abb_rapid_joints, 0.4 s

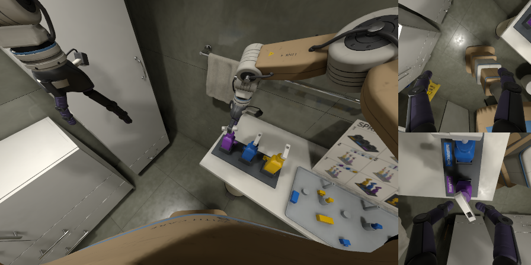R joints 104 5 -129 67 -59 27 10, 479 -172 215, 0 0 -100, -81 58 0, 43, tips 0 -30 146, 0 29 147. L joints 145 31 -123 113 -71 41 -105, 342 258 426, 0 0 -100, 0 -100 0, 126, tips 0 75 146, 0 -74 147. Torso joints 625. Base. Camera 91 -2 687, 61 -2 -79, -3 -100 0
T_ROB_R: MoveAbsJ [104.2,4.8,-129.0,66.9,-59.4,27.0,10.5], vmax, fine, tool0;
T_ROB_R: g_MoveTo 42.6;
T_ROB_R: Set_thumb [0.0,-29.9,146.2];
T_ROB_R: Set_index [0.0,29.2,146.6];
T_ROB_L: MoveAbsJ [145.4,31.0,-123.4,113.3,-71.2,41.3,-104.7], vmax, fine, tool0;
T_ROB_L: g_MoveTo 126.1;
T_ROB_L: Set_thumb [0.0,74.6,146.0];
T_ROB_L: Set_index [0.0,-74.1,146.5];
Set_torso [625.4];
Set_base [0.0,0.0,0.0];

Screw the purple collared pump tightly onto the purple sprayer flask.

T_ROB_R: MoveAbsJ [96.0,4.2,-126.7,61.1,-59.6,21.7,6.8], vmax, fine, tool0;
T_ROB_R: g_MoveTo 36.1;
T_ROB_R: Set_thumb [0.0,-24.9,146.2];
T_ROB_R: Set_index [0.0,24.2,146.6];
T_ROB_L: MoveAbsJ [145.5,31.0,-123.3,113.3,-71.2,41.4,-104.7], vmax, fine, tool0;
